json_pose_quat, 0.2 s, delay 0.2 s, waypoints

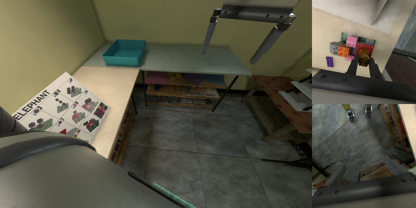R 444 -24 1219, 0 0 -100, 0 100 0, 110. L -24 680 910, 0 0 -100, -94 -35 0, 30. Base. Head 25 50. Camera 110 32 1344, 58 27 -77, 42 -91 0
{"right": {"position": [0.444, -0.024, 1.219], "rotation": [0.000, 0.000, -1.000, 0.000], "gripper": 0.110}, "left": {"position": [-0.024, 0.680, 0.910], "rotation": [0.000, 0.822, -0.569, -0.001], "gripper": 0.030}, "base": [0.000, 0.000, 0.000], "head": [0.437, 0.873]}

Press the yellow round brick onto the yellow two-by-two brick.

{"right": {"position": [0.443, -0.024, 1.219]}, "left": {"position": [-0.023, 0.679, 0.894], "rotation": [-0.002, 0.823, -0.568, -0.002], "gripper": 0.020}}
